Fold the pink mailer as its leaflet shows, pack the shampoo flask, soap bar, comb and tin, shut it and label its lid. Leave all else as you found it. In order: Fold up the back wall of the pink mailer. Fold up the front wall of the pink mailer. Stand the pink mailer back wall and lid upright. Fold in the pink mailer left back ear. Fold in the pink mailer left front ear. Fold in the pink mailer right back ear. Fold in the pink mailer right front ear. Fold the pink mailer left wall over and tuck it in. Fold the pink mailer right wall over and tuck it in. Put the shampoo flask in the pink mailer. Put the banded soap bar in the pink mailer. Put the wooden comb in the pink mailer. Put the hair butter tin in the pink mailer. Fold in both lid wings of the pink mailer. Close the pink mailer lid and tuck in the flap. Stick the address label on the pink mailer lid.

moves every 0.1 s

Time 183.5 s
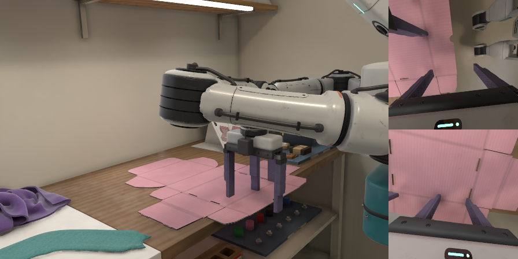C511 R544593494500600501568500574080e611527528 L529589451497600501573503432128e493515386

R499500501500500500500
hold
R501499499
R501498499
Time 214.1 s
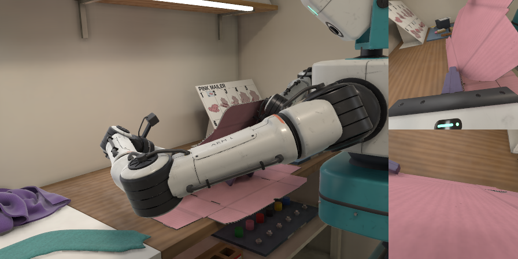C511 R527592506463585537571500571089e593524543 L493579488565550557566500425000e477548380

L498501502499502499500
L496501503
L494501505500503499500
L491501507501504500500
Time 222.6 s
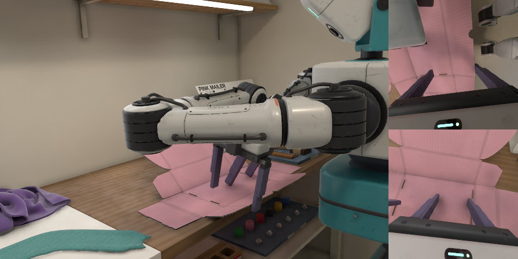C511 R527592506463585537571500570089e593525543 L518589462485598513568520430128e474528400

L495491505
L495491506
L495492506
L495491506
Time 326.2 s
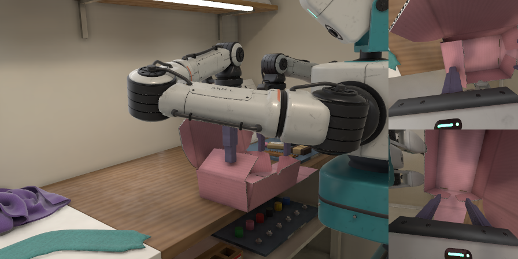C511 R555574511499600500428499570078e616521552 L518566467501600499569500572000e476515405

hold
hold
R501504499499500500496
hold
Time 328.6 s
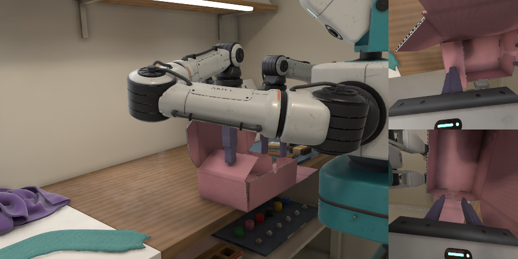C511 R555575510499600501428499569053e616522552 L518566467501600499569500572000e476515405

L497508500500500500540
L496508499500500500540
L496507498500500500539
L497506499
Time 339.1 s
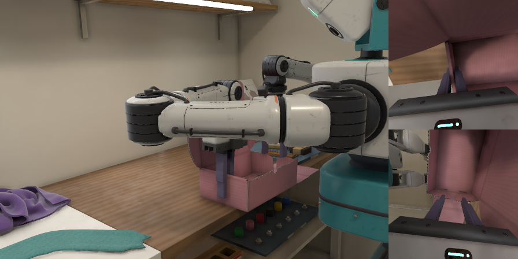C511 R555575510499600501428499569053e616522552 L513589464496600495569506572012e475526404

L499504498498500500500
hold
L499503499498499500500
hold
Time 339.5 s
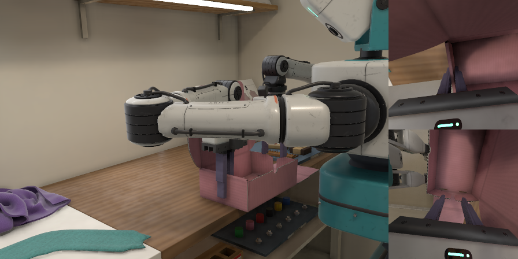C511 R555575510499600501428499570053e616522552 L513589465497600496569505572011e475526403

hold
R500501500 L499503498498500501507
R500497500499500499503
R499491500499500500503
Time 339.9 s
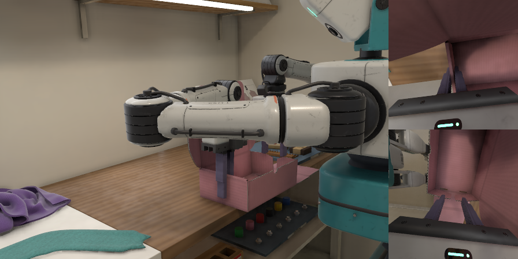C511 R555574510500600500428500569053e616522552 L513589465497600496569505572011e475526403

R498486499500500501491
R497487495498502503500
R496490491495504506480
R495492488492506509500 L499503499497500501500
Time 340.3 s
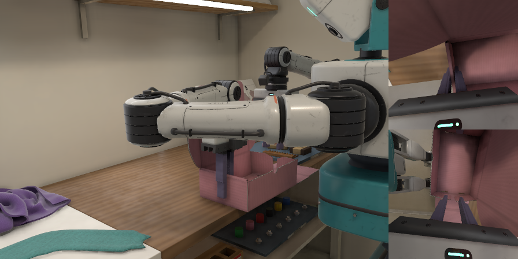C511 R553568507492600495431498573036e617520552 L513589464497600497569504572011e475526403

R494494485490508511491
R493495483490508512500
R492496483490508512492
R491497482489508512500
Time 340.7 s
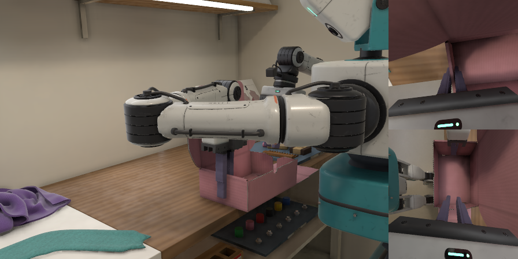C511 R550566500473595483441498581019e626523554 L513589464497600496569505572011e475526403

R491498481489508512495
R490499481491506513500
R489499480491505514495
R488500478491504515500
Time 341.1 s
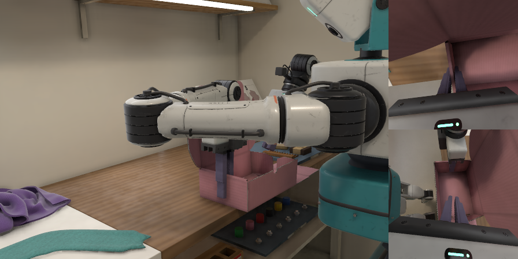C511 R546565491452584473450499586008e634529554 L513589464497600496569505572011e475526403

R487502477491504515500
R487502478492504515500
R490501483494503511500
R495500492496501506500
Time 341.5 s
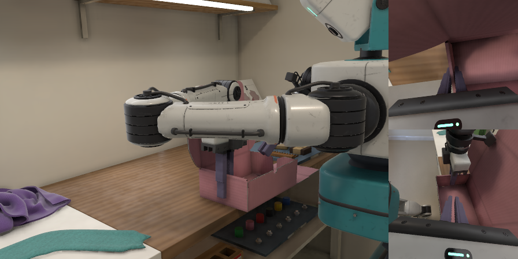C511 R541566483437571469454498589008e638536553 L513589464497600496569505572011e475526403

R499500498498500502503
R500500500500500500503
R500501500500500500503
R500501501500500500503
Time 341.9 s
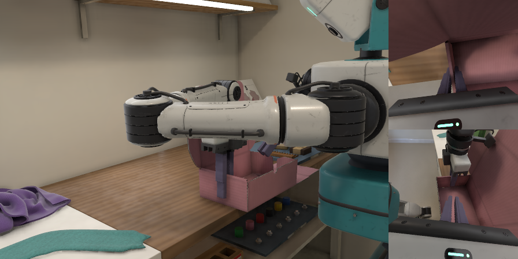C511 R541566483436569468454499589008e639536553 L513589464497600496569505572011e475526403

R500501501500500500503
R499500500500500500496
Re499496501
Le501498505
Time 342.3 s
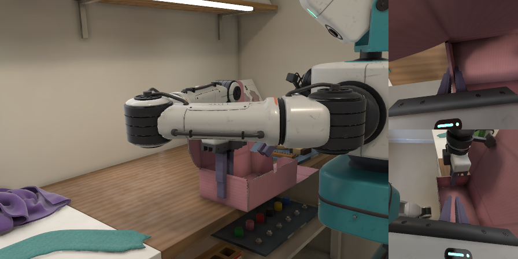C511 R541566483436569468454499589011e639536553 L513589464497600496569505572011e475526403

R500500501
hold
hold
hold
hold
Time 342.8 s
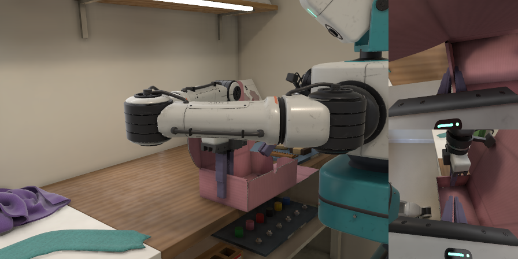C511 R541566483436569468454499589005e639535553 L513589464497600496569505572011e475525403

R496500495499500501500
R491500490498499503495
R486501484497498504500
R483501481496498505500
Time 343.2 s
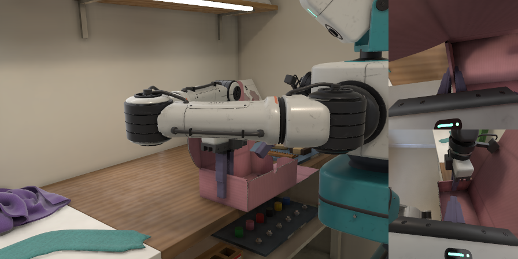C511 R538566479434566465453500588000e635538553 L513589464497600496569505572011e475525403

R483500480497499506500
R484500481497501505500
R484500481497502505500
R484500482498502505500
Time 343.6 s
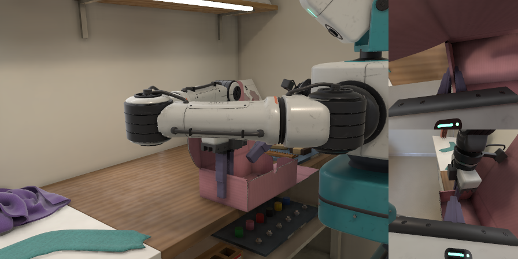C511 R530566470428559462453500588000e624544552 L513589464497600496569505572011e475525403

R486501483498502504500
R488502484498502503500
R489503487499502503500
R490503489499502502500
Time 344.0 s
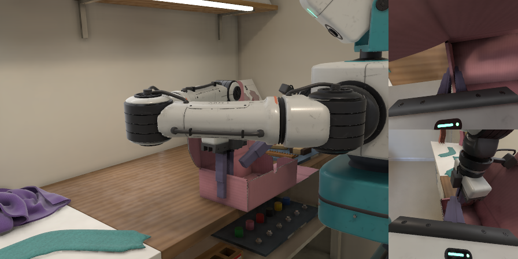C511 R524567462424554463456500590000e615550548 L513589464497600496569505572011e475525403

R491504489499502501500
R491504490499503501500
R493503491
R495502493500501501500
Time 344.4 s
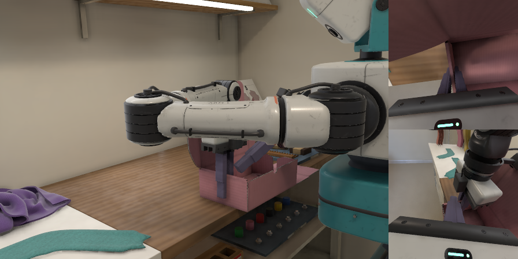C511 R520568458422552465459500591000e608554544 L513589464497600496569505572011e475525403

R497501497
hold
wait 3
R500501500
R500503500
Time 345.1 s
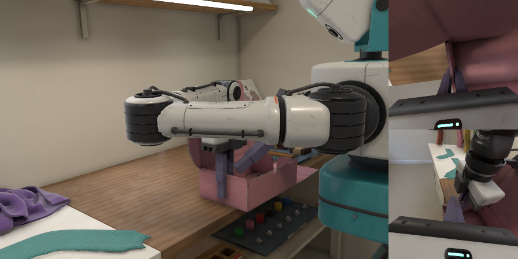C511 R520569457422552465459500591000e607555544 L513589464497600496569505572011e475525403

R500505500
R500505501
R499504501
R499504500
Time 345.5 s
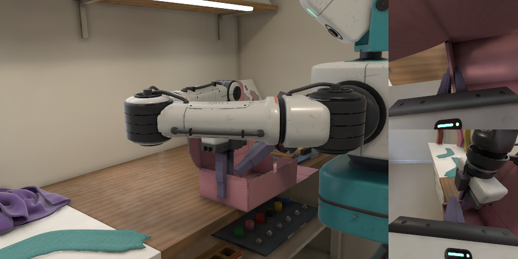C511 R520571458422552465459500591000e608556543 L513589464497600496569505572011e475525403

R500504500
R500503500
R500505500
R500506500
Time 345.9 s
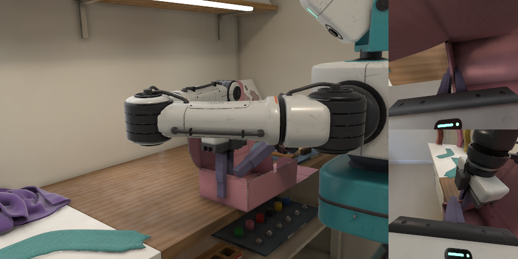C511 R520571458421551465459499591000e609557543 L513589464497600496569505572011e475525403

R500508500
R500509500
R500510500
R500512500
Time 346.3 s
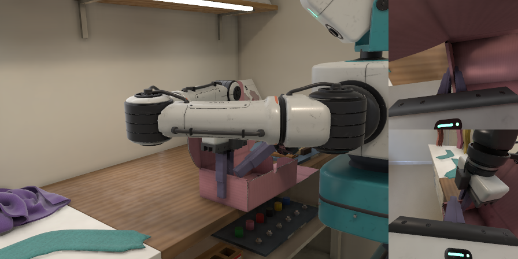C511 R520571458421550465459499591000e609558543 L513589464497600496569505572011e475525403

R500513500
R500515500
R500516500
R500517500
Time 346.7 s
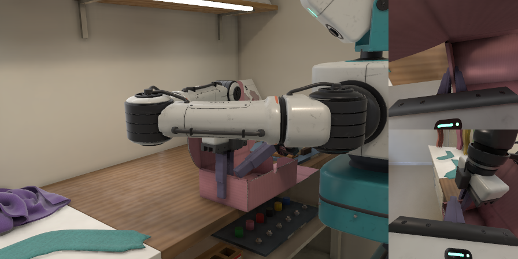C511 R520572458420549465459499591000e611559543 L513589464497600496569505572011e475525403

R499518500
R499519500
R499520500
R499501500500500500500 L499501500500500500500
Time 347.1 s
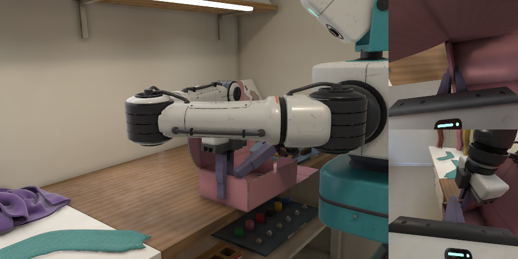C511 R520572458420548465459499591000e611560543 L513589464497600496569505572011e475526403

hold
R498501500
L499500500499500502507
hold
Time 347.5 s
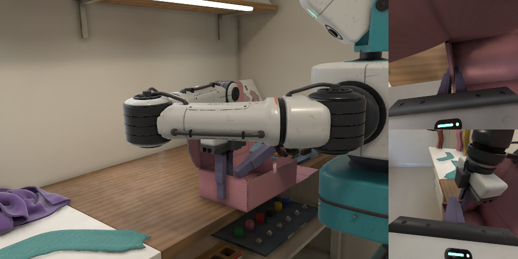C511 R520572458419547464459499591000e612560543 L513589464499600497569503572010e475526402

hold
R500498501501500498500 L499501500499500501516
R501495502501501497500
R503491504501500497500
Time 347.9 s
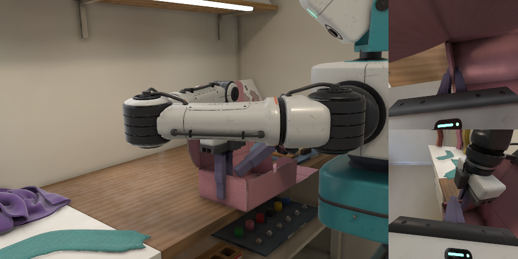C511 R520571458420550465460499591000e610558543 L512589464499600497570503572021e475526401

R506489507501499496500 L500500500
R510492513502498496500
R514495519502496496500 L500500500499500501482
R517496522502495495500 L500498500500500500500
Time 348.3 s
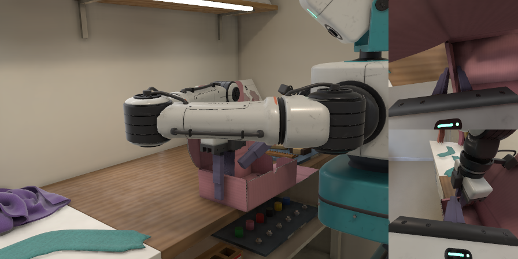C511 R524567464425555464457499590000e615550548 L512589464497600496569505572026e475526403

R519497523503495494500 L501494500501500500489
R519498523504496493500 L501490500501500499500
R520499525504497492500 L501489500500500499515
R521499526502500490500 L501487501
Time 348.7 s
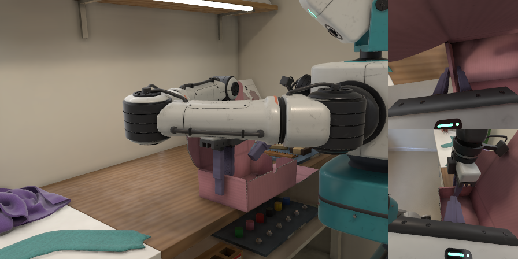C511 R533566474433564463451499587000e628540553 L513585464499600497570503572025e475524402

R522498525500503488500 L501487501501500499505
R522498524498506487500e520483502 L501487500
R522499524496509486500 L501485500
R522498525495510485500 L501484501
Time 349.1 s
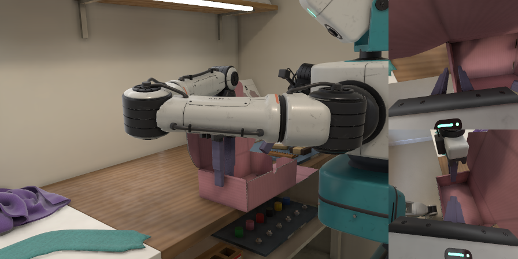C511 R543565485443575466460511591000e638533554 L513579465500600498570501572030e475521401

R523498525496510485500 L502484501500500500504
R523500524496510485500 L502484501
R524501524495510486500 L503484502500500500505
R525502523494510488500 L506488505
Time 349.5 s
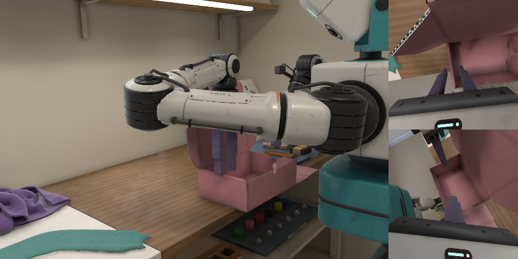C511 R554564496456584468478525594000e646530553 L514572465500600498570501572039e475518403

R526503522492511491500 L510491508500500500505
R527504522491513493500 L513495511
R528505522491513493500 L515499512500500500503
R528505521491513494500 L513506511
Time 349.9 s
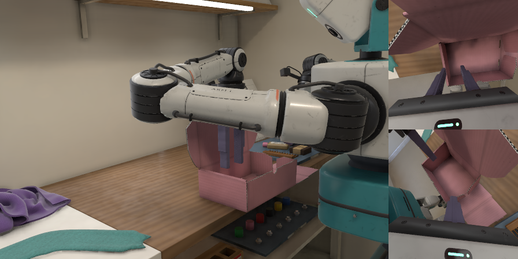C511 R566566506459584464500539592000e663529548 L520569470500600498570502572047e477516410

R528506521491513494500 L510512509
R528506521491512493500 L508517506
R527507522490512493500 L505520504
R526510521490513494500 L503521503
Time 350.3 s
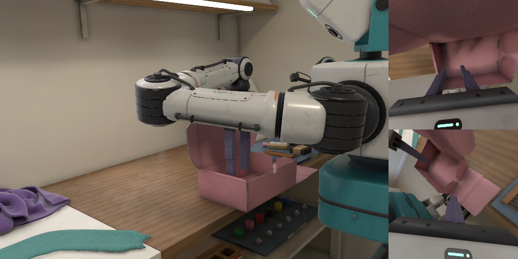C511 R577568514460582460519550585000e679527539 L523575472500600498570502572047e478519414

R525512520492512494500 L502521501500500500505e500507501
R523514518493510495500 L500520500
R521516517493509496500 L499519501
R520517517494509496500 L499519500
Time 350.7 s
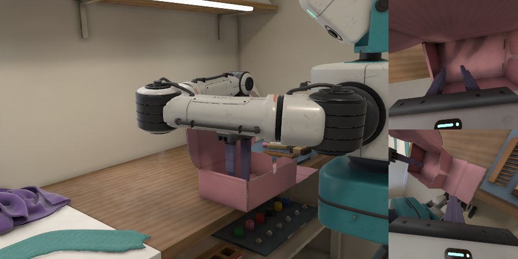C511 R588573522458580457537558572000e688524531 L523584473500600498570502572047e478523414

R519519516494508496500 L499519499500500500497
R519520515494508497500 L500515500
R518520515494508497500 L500510501
R514516512495507497500 L500505500500500500507
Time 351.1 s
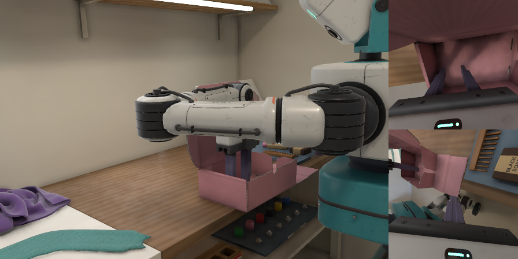C511 R597583530456577454550564559000e692521526 L523592473500600498570502572049e478527414

R510512508497505498500 L500502500
R505506504
R502502501500501499500
R500500500
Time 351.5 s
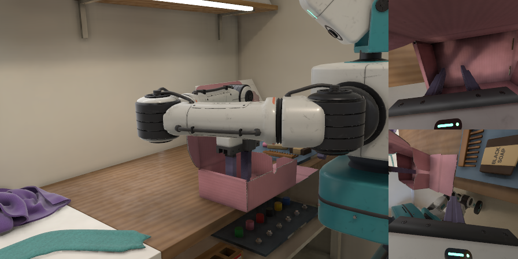C511 R600586532455577454554564555000e693520525 L523592473500600498570502572049e478527414

hold
hold
hold
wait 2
L501499499
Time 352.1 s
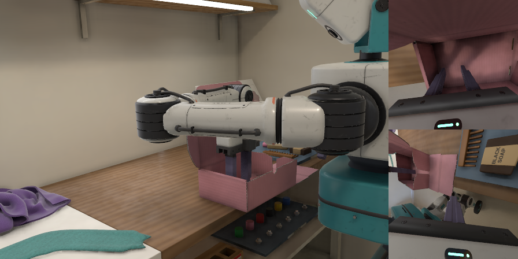C511 R600586532456577454554564555000e693520525 L523592473500600498570502572049e478527414

hold
hold
hold
L500502500501500500500
L500504500501500499500
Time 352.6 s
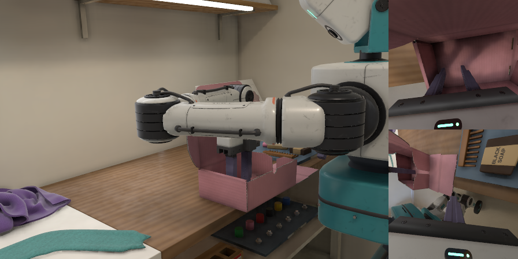C511 R600586532456577454554564555000e693520525 L524593473500600499570501572049e478527414

L500506499501501499500
L500507500
L500507500
L500509500
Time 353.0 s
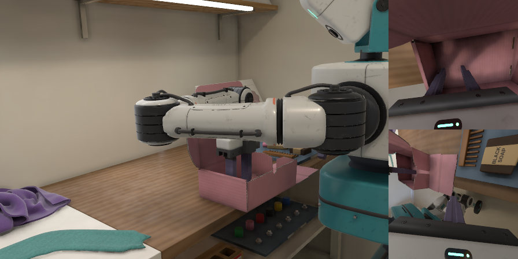C511 R600586532456577454554564555000e693520525 L524594473501600500570500571049e478528413

L500510500
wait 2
R498504499 L500511500
R497509497 L500512500
R495515495
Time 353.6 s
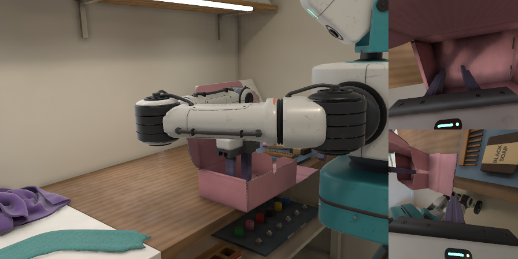C511 R600587532456577454554564555000e692520526 L524594473501600500570500571049e478528413

R493518494
R493518494
R494516493
R493515494
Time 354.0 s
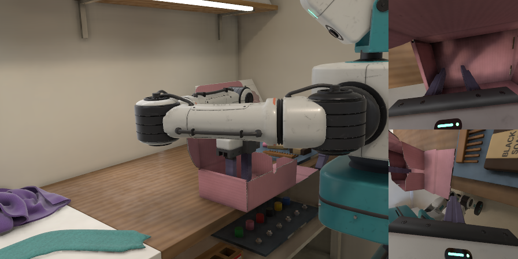C511 R597596528456577454554564555000e691522528 L524594473501600500570500571049e478528413

R493513494
R493507494
R493500494
R495492497
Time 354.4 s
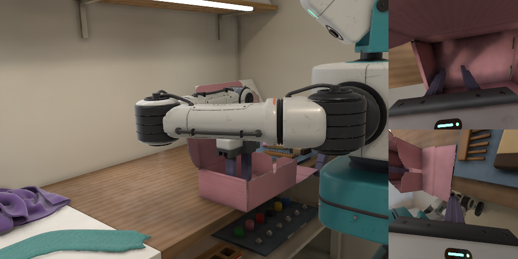C511 R594599525456577454554564555000e689523530 L524594473501600500570500571049e478528413

R497486499
R497483498
R496482497
R495482496
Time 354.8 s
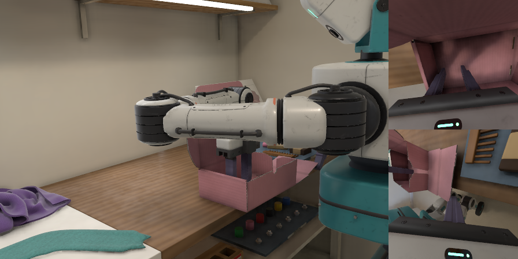C511 R594592525456577454554564555000e690522528 L524594473501600499570500571049e478528413

R495482496
R494483496
R494483496
R493483495
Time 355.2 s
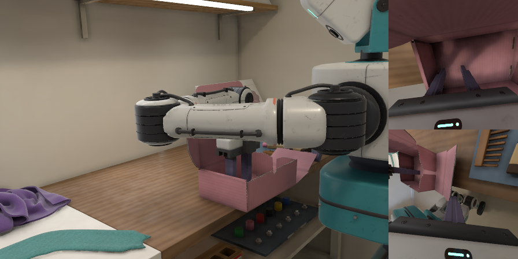C511 R592584523456577454554564555000e691522528 L524594473501600500570500571049e478528413

R492484494
R492485493
R492486493
R492486493
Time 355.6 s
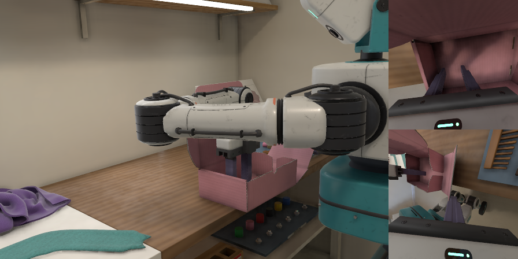C511 R589577520456577454554564555000e690522529 L524594473501600499570500571049e478528413

R492486493
R491488492501500499500
R490489492502500498500
R490489491502500498500
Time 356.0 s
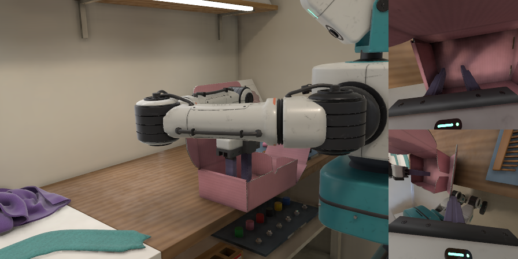C511 R586571516457579456555562556000e687524532 L524594473501600500570500571049e478528413

R490489491502500498500
R490490491502500497500
R490491491502500497500
R489492491502500498500e483503513
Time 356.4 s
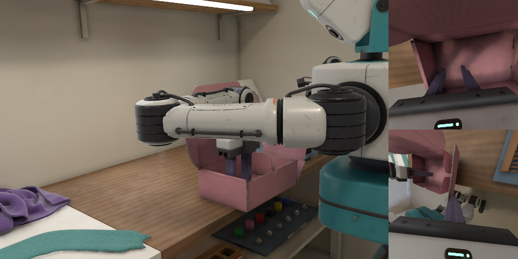C511 R582567512460582459558557558000e681526537 L524594473501600499570500571049e478528413

R488493490503500497500
R488493490503500497500e478501515 Le499505500
R489493491503499497500 L500513500
R488494494503500497500
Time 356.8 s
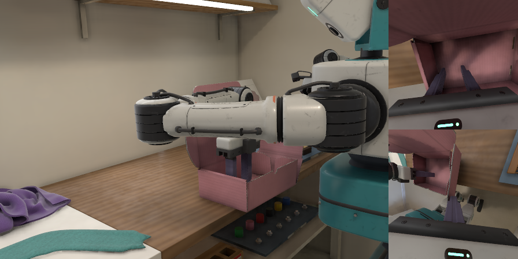C511 R577563508464586463560551561000e672527544 L524594473500600500570500571049e478528413

R487495496503500497500
R486496499503500497500
R486496499503500497500
R487496499503500497500
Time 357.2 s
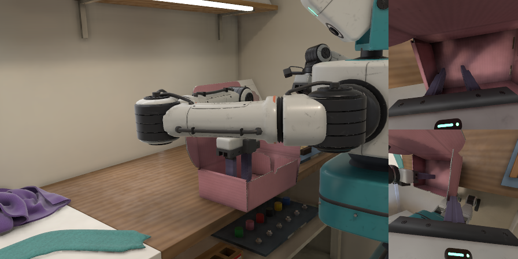C511 R572561506469589467562545564000e659527549 L524594473501600500570500571049e478528413

R487496500503500497500
R486497500503500496500e473493507 Le500506500
R485498501504500496500
R486498501504500496500
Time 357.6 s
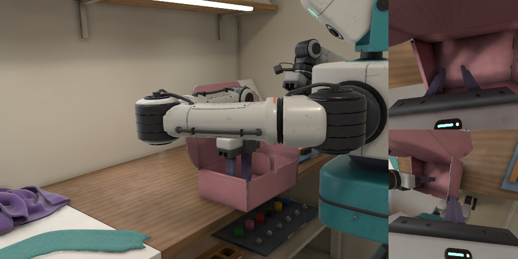C511 R566559506474593472565538566000e647525553 L524594473501600500570500571049e478528413

R486498501504500497500
R486499500504500497500 L500512500
R486499500504500496500
R486500499504500496500
